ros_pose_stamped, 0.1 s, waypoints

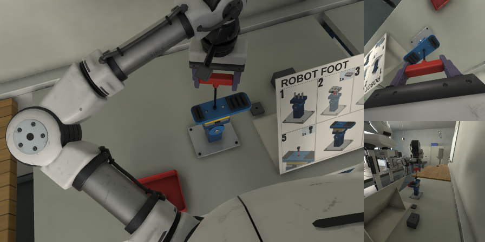R 546 -226 277, 1 0 -100, 69 73 1, 75. Base. Camera 246 33 785, 45 -23 -86, -57 -82 -8
pose: {position: {x: 0.5463, y: -0.2255, z: 0.2773}, orientation: {x: 0.370, y: 0.929, z: 0.002, w: 0.003}}
gripper: {position: 0.0755}
base: {forward: 0.0000, left: 0.0000, turn_left: 0.000}

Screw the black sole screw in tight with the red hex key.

pose: {position: {x: 0.5465, y: -0.2269, z: 0.2743}, orientation: {x: 0.622, y: 0.783, z: -0.002, w: 0.001}}
gripper: {position: 0.0657}
